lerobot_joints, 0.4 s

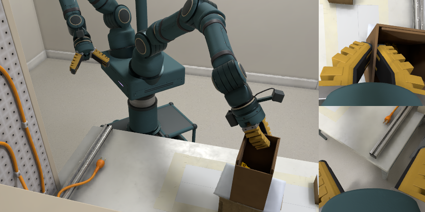R joints -17 40 37 119 52 -1 83, 360 272 233, 7 82 -57, 100 -8 0, 87. L joints 103 32 43 62 116 -59 75, 108 890 234, -29 50 -82, 82 57 6, 0. Torso joints 105. Camera 650 1311 787, -40 -72 -57, -87 49 -1
{"right_j1.pos": -17.3, "right_j2.pos": 40.4, "right_j3.pos": 37.1, "right_j4.pos": 118.6, "right_j5.pos": 51.8, "right_j6.pos": -0.8, "right_j7.pos": 83.4, "right_grip.pos": 100, "left_j1.pos": 102.7, "left_j2.pos": 31.6, "left_j3.pos": 43.4, "left_j4.pos": 61.7, "left_j5.pos": 116.4, "left_j6.pos": -58.8, "left_j7.pos": 74.6, "left_grip.pos": 0, "t1.pos": 104.7}

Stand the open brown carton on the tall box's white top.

{"right_j1.pos": -17.3, "right_j2.pos": 40.4, "right_j3.pos": 37.1, "right_j4.pos": 118.6, "right_j5.pos": 51.8, "right_j6.pos": -0.9, "right_j7.pos": 83.4, "right_grip.pos": 100, "left_j1.pos": 102.7, "left_j2.pos": 31.7, "left_j3.pos": 43.4, "left_j4.pos": 61.8, "left_j5.pos": 116.4, "left_j6.pos": -58.7, "left_j7.pos": 74.7, "left_grip.pos": 36, "t1.pos": 104.7}
